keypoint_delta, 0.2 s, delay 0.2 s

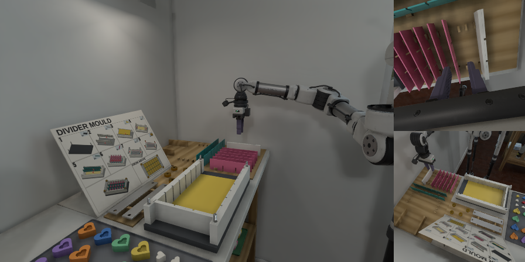R 206 259 1029, 0 100 -1, 42 1 91, 30. Base. Camera 397, -1 24 97, 100 3 0

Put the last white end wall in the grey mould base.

R522535542500500502500499502
